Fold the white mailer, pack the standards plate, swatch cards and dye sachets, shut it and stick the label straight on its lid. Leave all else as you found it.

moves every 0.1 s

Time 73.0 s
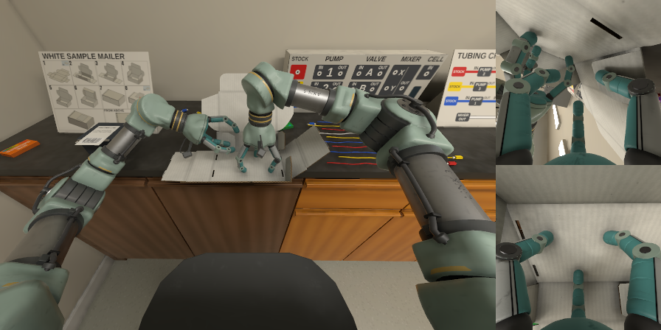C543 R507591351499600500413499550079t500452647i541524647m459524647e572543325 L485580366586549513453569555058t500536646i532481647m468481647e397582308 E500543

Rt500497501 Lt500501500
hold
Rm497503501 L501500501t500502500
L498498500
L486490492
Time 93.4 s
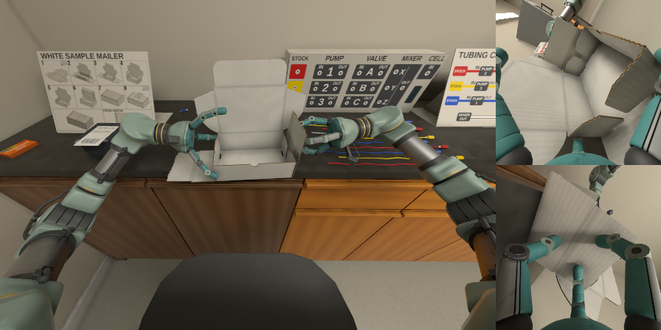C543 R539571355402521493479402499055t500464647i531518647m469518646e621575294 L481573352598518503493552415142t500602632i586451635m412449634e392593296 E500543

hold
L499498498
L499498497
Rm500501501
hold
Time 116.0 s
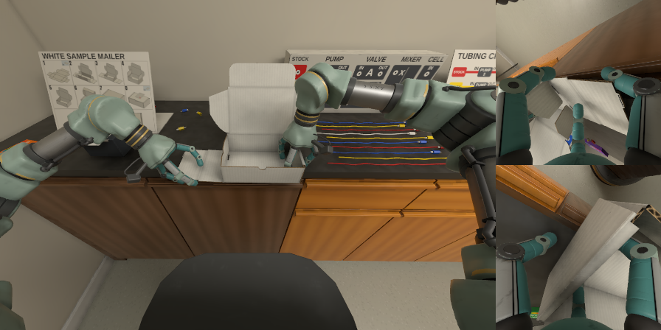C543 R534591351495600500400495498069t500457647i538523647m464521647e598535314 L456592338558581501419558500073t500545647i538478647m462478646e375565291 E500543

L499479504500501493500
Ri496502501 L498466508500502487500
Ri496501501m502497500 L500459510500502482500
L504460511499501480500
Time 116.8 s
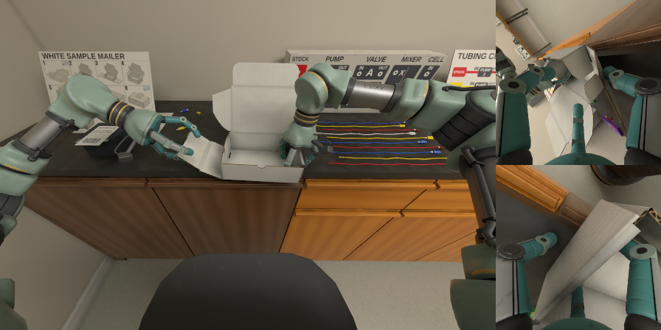C543 R534591351495600500400495498067t500457647i536523647m464518646e598535314 L459569344584554499447584501074t500546646i538478647m462478646e376567291 E500543

Ri496498500m502502500 L519473515500500478500
Ri496497500 L522476515500500478500t500498501
Rt500501500m502503500 L526481514500500478500
L527486512500500478500
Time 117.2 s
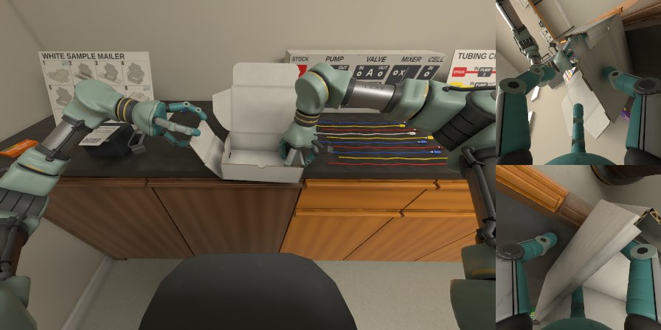C543 R534591351495600500400495499068t500458647i536523646m464518646e598535314 L466560349596529499471596501073t500545647i538478647m462478646e381574295 E500543

Rt500502501i496496501m502504501 L526491510499500478500t500498500
Ri496495501 L524497507499500478500
Rm501504501 L521502504499500478500t500499499
Rt500502500i496494500 L516511501500499481500t500496499i497502499m503502500
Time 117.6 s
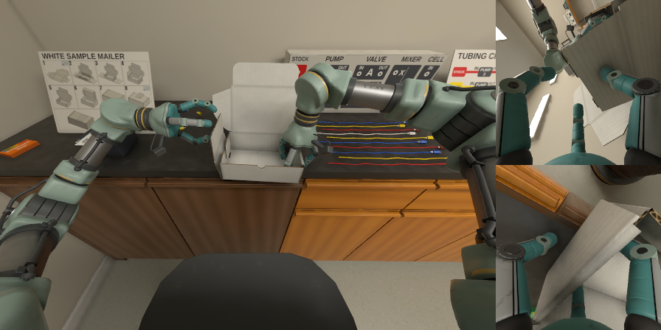C543 R534591351495600500400495499067t500458647i536523647m465519647e598535314 L475557352600503499497600501072t500543647i538478647m462478646e388586297 E500543

L510521500500499487500t500487497i485509496m515509497
Ri495493500m500504500 L506529500500500496500t500480495i474515492m525515492
Rt500503500 L504530500500500506500t500471490i465520483m536521483
Ri495492500 L505527500500500514500t500506503i506497503m494497503
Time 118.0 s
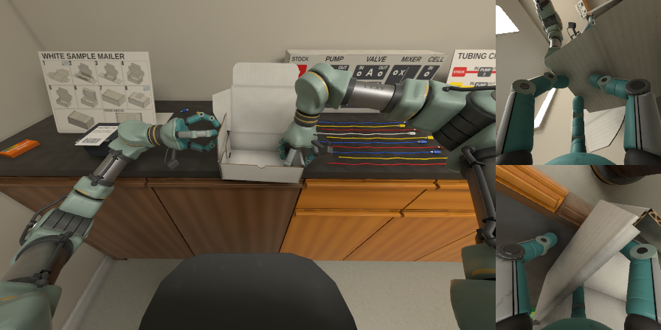C543 R534591351495600500400495499067t500458647i536523646m465521646e598535314 L477566353600494499506600501020t500521641i514492639m485492639e391595295 E500543

Rm499503501 L506522499500500519500t500518506
L505516499500500518500t500525508
Ri496491500 L504508500501500512500i510494503
Lt500502500i506497501
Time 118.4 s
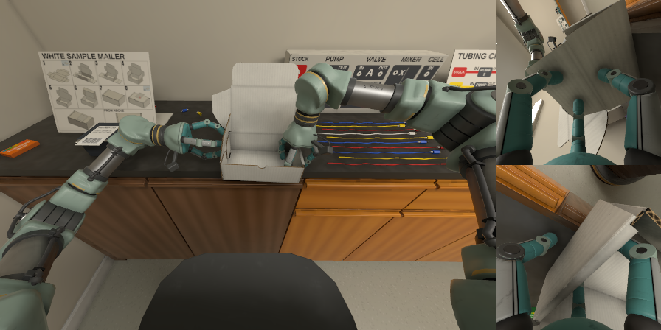C543 R534591351495600500400495499067t500458647i535522646m465521646e598535314 L478573352599514499486599501057t500541648i529482646m470483647e388589296 E500543

Rm498503501 Lt500515499i491506497m511506496
Rt500504500 L502500500t500508500i501500501m500499500
Ri497494501m498502501 Lt500493499
Li506497502
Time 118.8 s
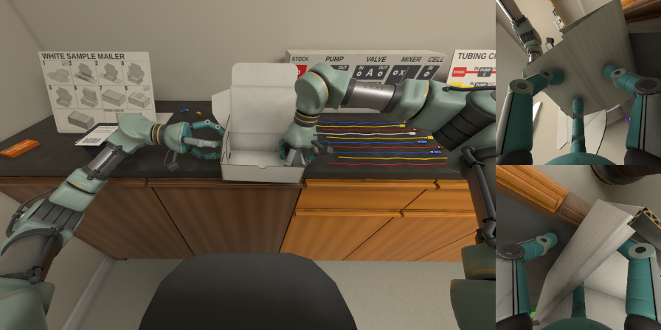C543 R534591351495600500400495499065t500458647i535519646m465521646e598535314 L478573353599515499485599501059t500547648i528484646m472483646e388588296 E500543

Li505497501
Ri498496501m498502501 Li505497501m499500500
Rm497502501 L503502502500501504500m499500500
Ri499497501 L504504505500502508500i504497501
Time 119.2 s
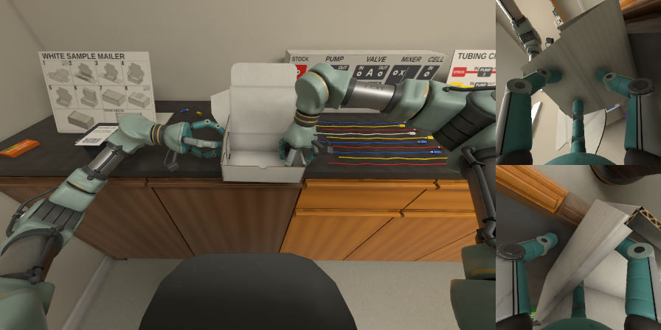C543 R534591351495600500400495499065t500459647i534518646m465521647e598535314 L478573353599516499484599501056t500537647i532482647m469482647e388588296 E500543

L505506505500501511500
Ri500498501 L506507503500500512500
Ri500499501 L506506501500500514500i500501500
L507504500501500516500i499503500
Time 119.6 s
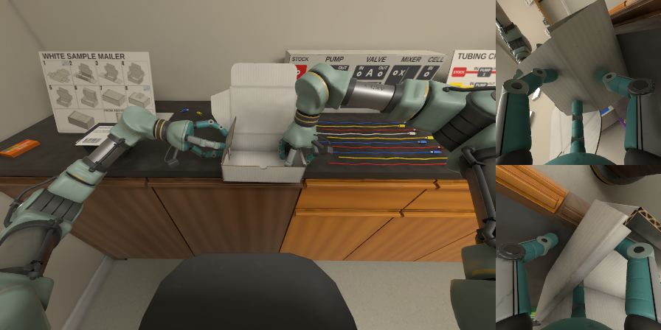C543 R534592351495600500400495499064t500459647i534518646m465521647e598535314 L479575354596529498471596502060t500536647i535478647m470480646e388582300 E500543

Ri501500501 L508503500501500518500i498504500
Rm497501501 L509503500501500520500i497505499m498504500
Ri502501501 L509505500500500520500
L509506500500500519500i496506499m499505500
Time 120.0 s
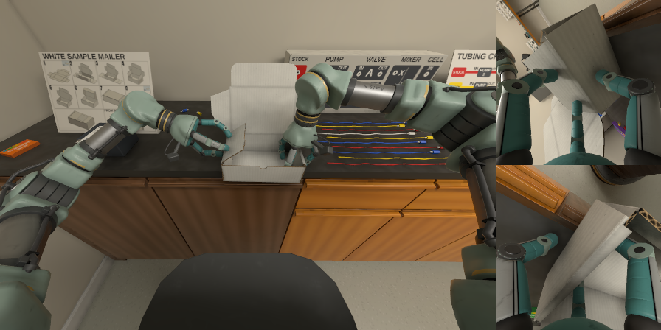C543 R534592351495600500400495499064t500459646i534519646m465521646e598535314 L481576354587549498452587503059t500536647i534479647m469480646e389573304 E500543

Rt500502501i502501502 L507509500500499517500i496506499
Ri503502502 L506509501501500514500m499505501
L503507501500500510500i496506500m499505501
Ri504502502 L502505501i496505500
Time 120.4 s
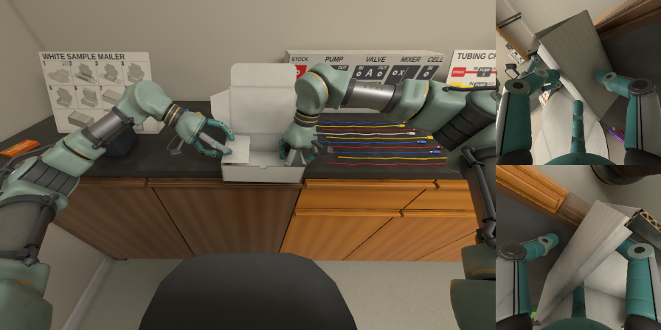C543 R534592351495600500400495499064t500460647i534519646m464522647e598535315 L482578354578562498438578503058t500536647i533480647m469481647e392566308 E500543

Rt500501500m497499501 Li496506499
Rt500500501 Lm499505500
Rt500499500i505503502m496499501 Li496507499
L502505501m499506500
Ri506504502m496499501 L501502501500499499500
L500499501500499496500i496508499
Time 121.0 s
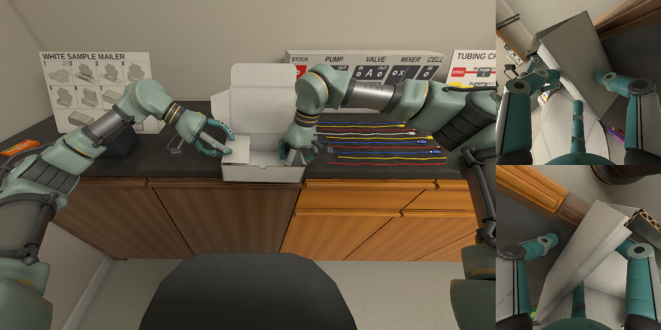C543 R534592352495600500400495499064t500459647i534519646m464521647e598535315 L482578354578562498438578503057t500536647i532481647m469482647e392566308 E500543

Ri507505502m496499501 L498497501500500492500m499506499
L497496501499500489500i496506498
Rm496498501 L497497501499500491500
Ri508506502 L499499501m499501500
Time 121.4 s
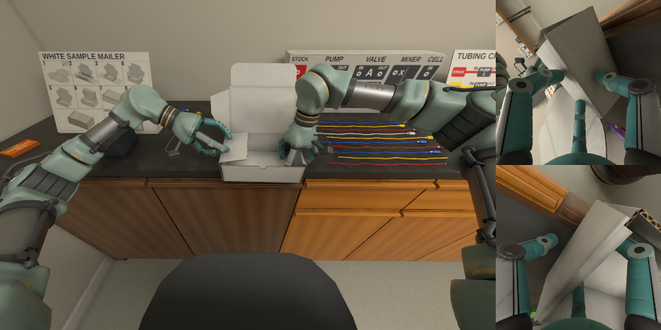C543 R534591351494600500400494499064t500459646i534519646m464521647e598535314 L481577354584554498446584502053t500536647i529486646m468485646e390570306 E500543

Rt500499501 Li498501500m499500500
Li499500500
Ri509507502 Lm499499500
Li500499501
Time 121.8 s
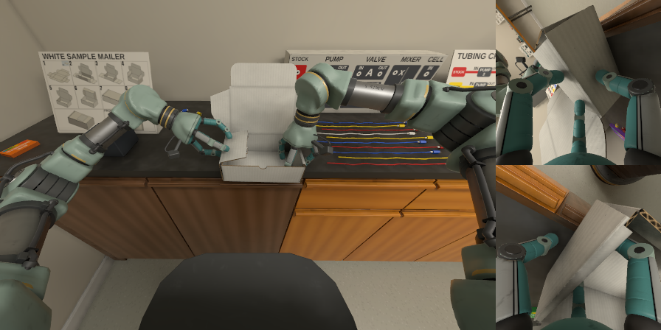C543 R534591351495600500400495499064t500460647i534519646m464521647e598535314 L481576354585553498447585502054t500536647i529485646m468484646e390570305 E500543

Rt500498500i510508501 Li501499501m500499501
Rm496497500
Li502500500m500499500
Rt500498501i510508502 Li502500500
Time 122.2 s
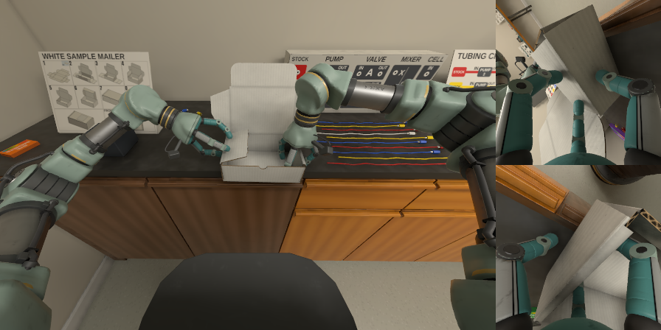C543 R534592351495600500400495499066t500459646i535520646m464521646e598535314 L481577354585553498447585502055t500536647i529483646m469482647e390570305 E500543

Rm496497501 Li502500500
L502496500500500501500i502500500
Ri509507502 L503492499501500504500i503500500
L506489499501500510500
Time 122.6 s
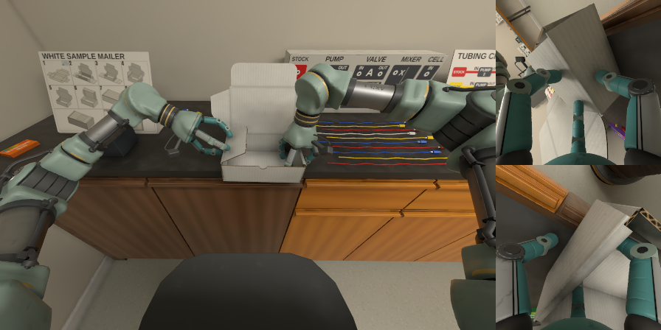C543 R534592351495600500400495499067t500459646i537521646m463520646e598535314 L481575354584555498445584502056t500536647i531483646m468482646e390569306 E500543

L508489499501500517500m500500501
Rt500497501i508507502 L509491499501500521500
Rm497499501 L508494500501500522500i500499501
L508498499501500522500i499499500
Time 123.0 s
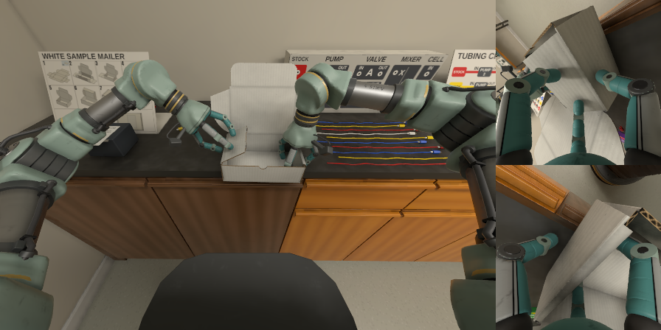C543 R534592351495600500400495499067t500459646i537521646m463520646e598535314 L483573354568573499427568503057t500536647i532482647m469482647e395557310 E500543

Ri507506503 L508500500500500522500i499500500
Rm498499502 L509502500500500523500m500499500
L509503500501500523500
Rt500497501m498500501 L508506500501500522500
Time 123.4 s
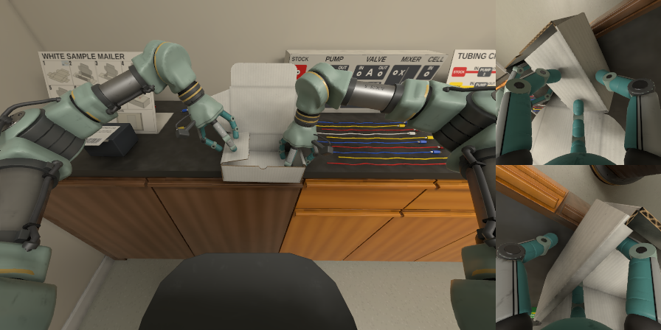C543 R534591351494600500400494499067t500459647i537521647m464520647e598535314 L485574354546589499411546503056t500536647i532482647m469482647e403545315 E500543

Ri506506502m498500501 L506509500501500522500m500499500
Rm498500501 L504516500501500522500
L502519499501500520500
Ri506505502m498500501 L501516500500500513500
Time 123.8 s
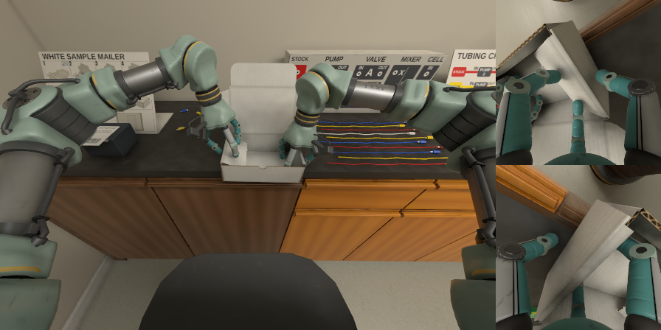C543 R534591351494600500400494499067t500459647i537522647m464520647e598535314 L485579354522597500403522503056t500536647i531481646m469481647e413536318 E500543

L500509500m499500500
Li500501501
Rt500496501i505504501m498500500
L499501500501500500500i500502501m499501500
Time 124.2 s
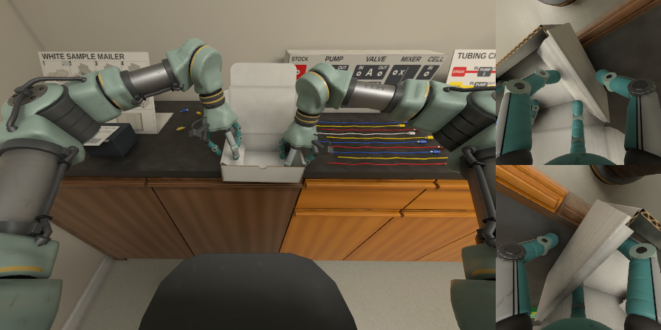C543 R534591351494600500400494499067t500460647i537522647m464520647e598535314 L485580354520598499402520503057t500536647i531480647m469481647e415535319 E500543

Rt500495501i505504501
hold
Ri504503502 L500501500500500500500i500503500m499501500
Rm499500501 L500502500500500501500t500499500m500502500
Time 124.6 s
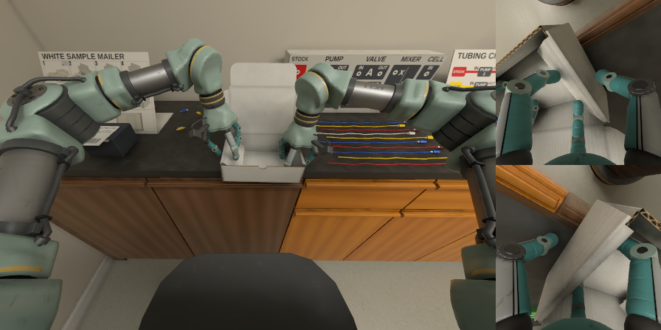C543 R534591351494600500400494499067t500459646i537522647m464520647e598535314 L485580354519598500402519503057t500536647i531481647m469482647e415535319 E500543

L498506500500500507500i500504499
Ri503502502 L497509500501500512500t500495500i495505499m504503500
L498511500501500516500t500495500i495504500
L500510500501500515500t500495500m504502500
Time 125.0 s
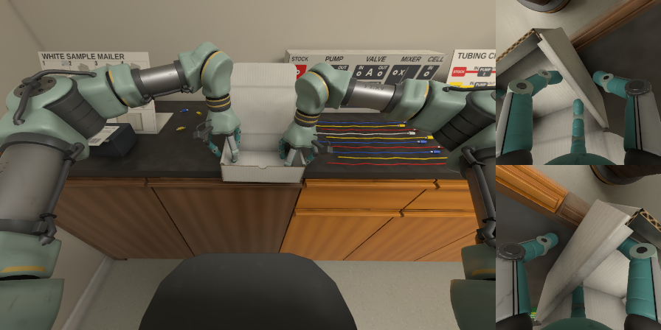C543 R534591351494600500400494499067t500459646i537522647m464520647e598535314 L483583354505600501400505503049t500532647i528483647m471483647e419532320 E500543

Rt500495501m499501500 L500507500500500511500t500496500i496503500m504503500
Lt500491497i489507496m511507496
Ri502502501 Lt500481493i477514489m523514490
Rt500494502 Lt500477490i472517484m528517484
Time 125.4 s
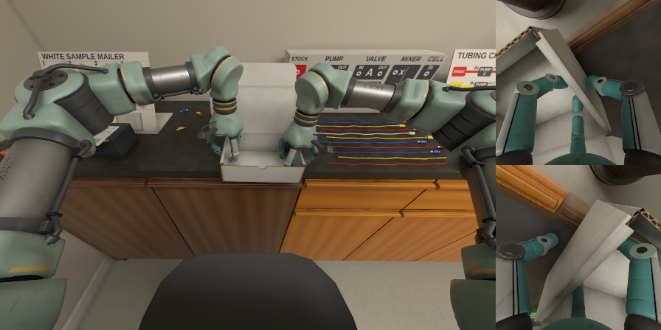C543 R534591351494600499400494499067t500459646i537522647m464521646e598535314 L483585354498600501400498503022t500520644i514489642m485489643e424530320 E500543

Ri502501502m500501501 Lt500507503i507498503m494498503
Lt500511504i517495507m484495507
Lt500509503i516498508m485497508
Ri501500501 Lt500502501i502502502m499502502
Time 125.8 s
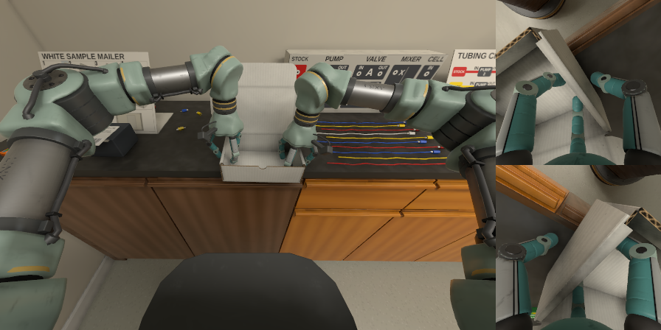C543 R534591351495600500400495499067t500459647i537522647m464520647e598534314 L483584354498600501400498503039t500529647i523485647m477485647e424530320 E500543

Rt500494501 Li496504500
Li494504499m506504499
Li494504499m506504499
Ri500500501 Li494504499m506504499
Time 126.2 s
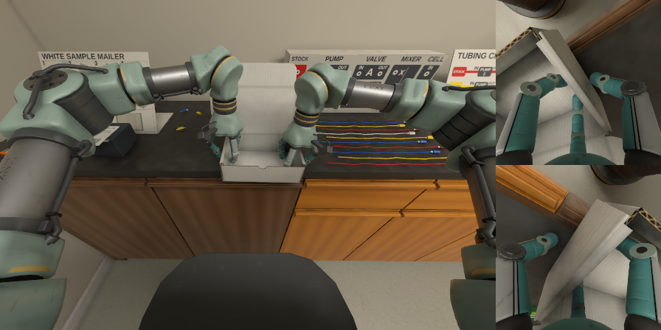C543 R534591351495600500400495499067t500459647i537521647m464520647e598534314 L483584354498600501400498503032t500527647i519488647m481488648e424530320 E500543

Rt500494501 Li495505499m506504499
Li495505499m506505499
Rm500502500 Li495505499m506505499
Rt500494500i499499501 Li494505499m506505499
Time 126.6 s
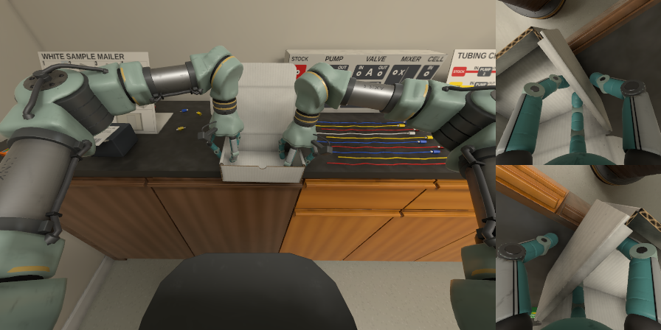C543 R534591351495600500400495499067t500459647i537522647m464520647e598535314 L483584354499600501400499503028t500527647i516489648m485489648e424530320 E500543

Li494505499m506506499
Li494506499m507506499
Rm501502501 Li493506498m507507498
Li493507498m508507498
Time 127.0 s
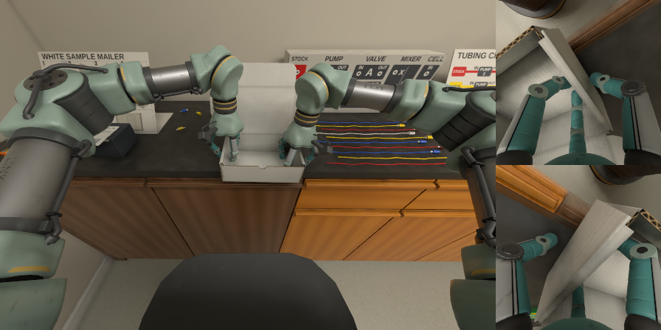C543 R534592351494600500400494499068t500459646i537522647m464521646e598535314 L483584354499600501400499503023t500527647i512490649m488490649e423530320 E500543

Ri498498501 Li492507498m508508498
Rt500495502 Li493507498m508508498
Li492508498m507507497
Lt500490497i486511491m516512490
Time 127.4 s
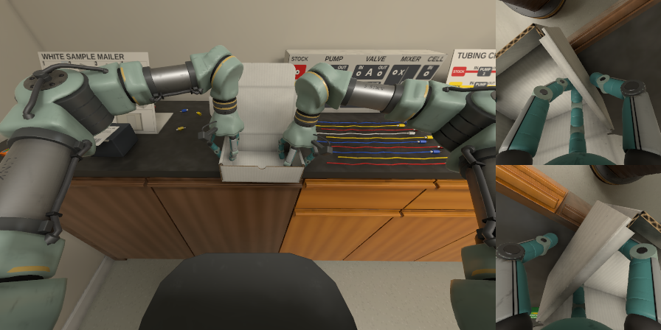C543 R534591351494600500400494499068t500459646i536522647m464522647e598535314 L484584354499600501400499503017t500527647i508492649m492492649e424530320 E500543

Rm502500500 Lt500477490i473519478m528520476
Ri498496500 Lt500469483i464524463m537525462
Rm502499500 Lt500469482i465523463m537524461
Rt500496501i498496501m502499500 Lt500472484i466520465m536521463
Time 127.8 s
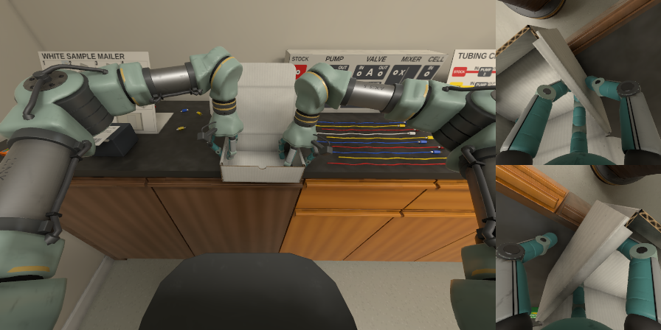C543 R534591351495600500400495499068t500458647i536521646m464522647e598535314 L483585354499600500400499503003t500519644i505499645m496500646e424530320 E500543

Ri498496501m502499500 Lm535518465
hold
Rt500497501
Rm502499500
Rt500498501
L502501500500500504500
Rm503498501 L503504500501500508500
L503507500501500513500
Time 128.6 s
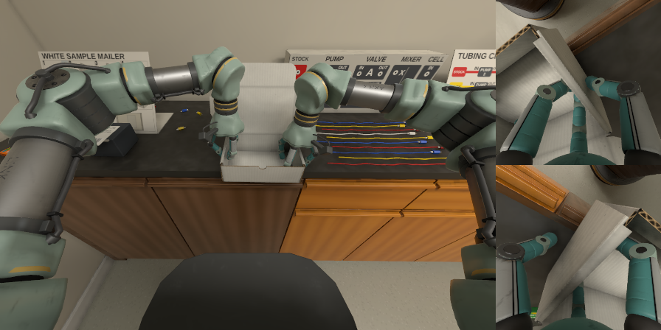C543 R534591351495600500400495499068t500458647i536521647m464521647e598535314 L483585354495600501400495503003t500519644i505500645m496500646e426529320 E500543

Rt500499501 L503510500501500514500i466517467
Ri498497501 L503513500500500515500
Rm503498500 L502515501500500513500
L501516501500500510500
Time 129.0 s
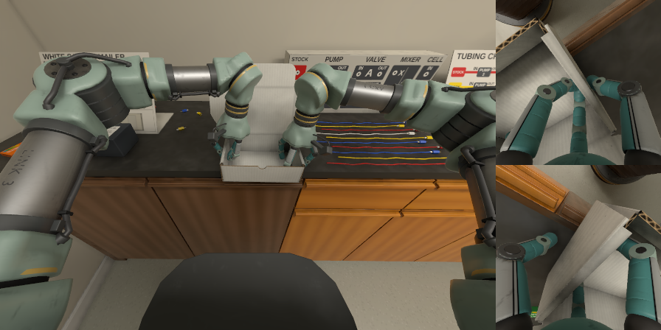C543 R534591352495600500400495499068t500458647i536521647m464521647e598535315 L484586355481598502402481503004t500521645i505500645m496500645e435525322 E500543

Rt500499500i498496500m503498499
L500513501499500503500
Rt500499500m503498499
hold
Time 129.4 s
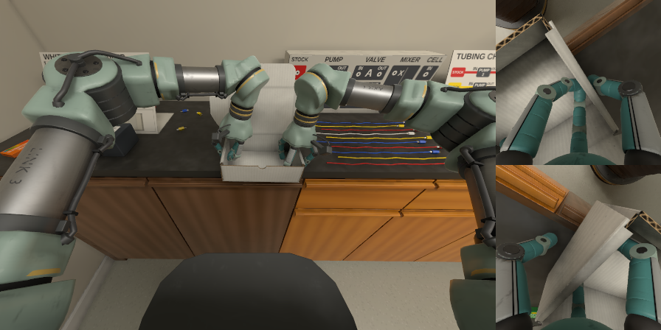C543 R534592352495600500400495499067t500458646i536521646m465520646e598535315 L484586355475597502403475502004t500522645i505500645m496500645e438525322 E500543

Rt500500501
R503499499i498495501
R504481500
R504463501m501499500
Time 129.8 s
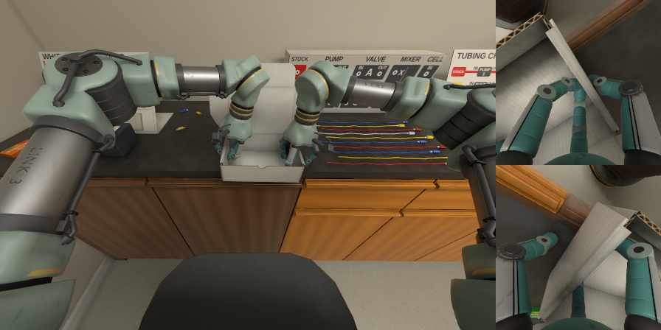C543 R535589351495600499400495499063t500458647i534517647m467519646e597534314 L484586355475597502403475502005t500522645i505501645m496501645e438524321 E500543

R501450502i501501500m498501501
R497450502501500503500t500498500i503504500m496502501 L499512500t500470483
R494455502500500507500t500501499i501503499m498501500 L501513500500500501500
R491463501500501512500t500494500i506505500m493504500 L503514500501500503500
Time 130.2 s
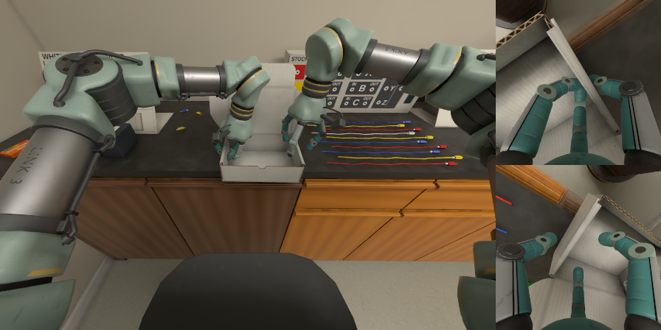C543 R534572352490599500401490499067t500458647i536520647m464521647e597525312 L484586355474597502403474501006t500523645i505501645m496501645e438524321 E500543

R488472500500501517500t500500499i501502500m499501500 L504515500500500505500
R487479500500501520500t500492500i508505500m492505500 L503516500500501505500
R487483500500501521500t500493500i507504500 L502516500499501504500
R490487500500501516500 Lm534515467
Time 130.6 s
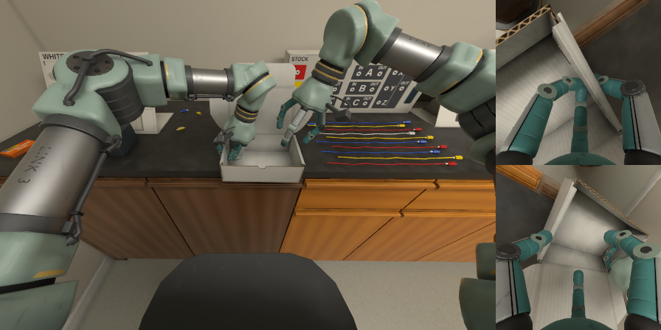C543 R529564352470595500405470500082t500451647i542524647m458525647e601528311 L485587355469595503405469501008t500525646i505503644m496503644e441524321 E500543

hold
R497497500500500503500 Li466513469
R499499500 L500512500499501500500
hold
hold
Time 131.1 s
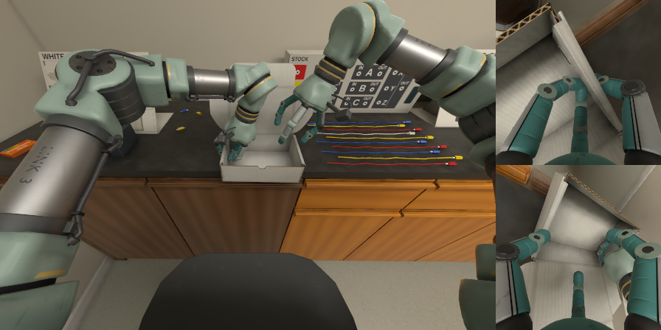C543 R527563352463593500407463501087t500448647i545526647m455526647e602530310 L485587355468595503405468501008t500525646i506503644m497503644e442524321 E500543

hold
R500500501
R499501502
Rm499500500
hold
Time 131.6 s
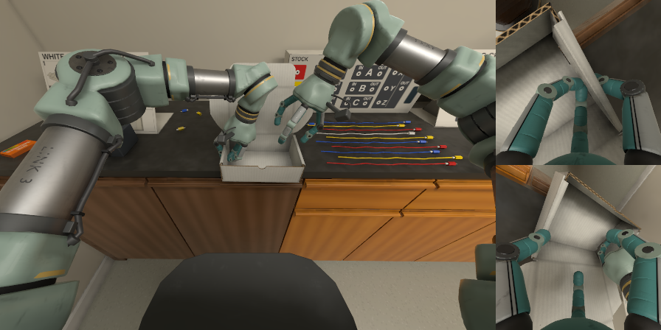C543 R527563352463593500407463501088t500448647i545526647m455526647e602530310 L485587355468595503405468501008t500525646i506503644m497503644e442524321 E500543

hold
L500505500500500493500
L500498501500500485500t500472486i471511476m529512475
L499496500500500479500t500478491i477507484m523508483
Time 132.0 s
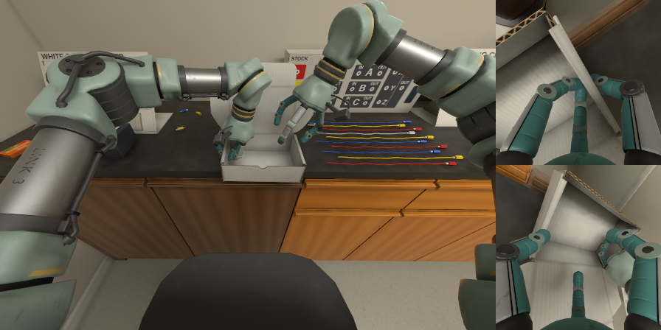C543 R527563352463593500407463501088t500448647i545526647m455526647e602530310 L485587355478597503403478501006t500523645i505502645m496502645e438525321 E500543

R496499499t500495500i504502500m496502500 L497496499499500478500t500483494i481506488m520507487
R480501498500500503500t500494500i505503500m495503500 L496497497499500478500t500487495i483505490m517506489
R462504498500500506500t500496500i503502500m497502500 L496498497499500479500t500491497i485504492m515506491
R449507499500500508500t500493500i507504500m494504500 L496498498500500478500t500493498i487504493m513505492
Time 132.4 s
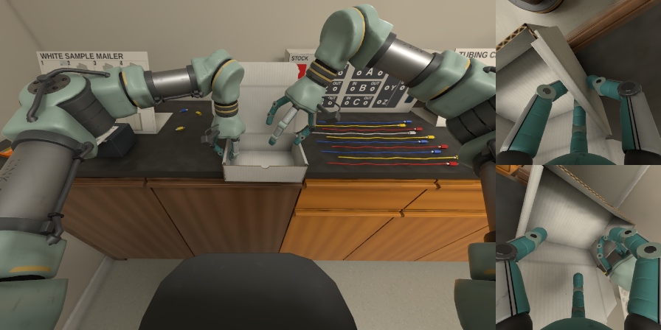C543 R519564352459591500409459501097t500443647i549528647m451528647e600531311 L485586354503600503400503501005t500521645i506500646m496500646e423531320 E500543

R445508500500500508500t500496500i504502500m497502500 L496498499500500480500t500494498i488504493m512505493
R446509500501500508500t500490500i509506500m491506500 L497499499500500485500t500495498i489503494m512504493e476525497
R447513500501500507500t500498500i502502500m497502500 Lm511505493
R451520499500500507500t500491500i508505500m491505500 Lt500496499i490504494
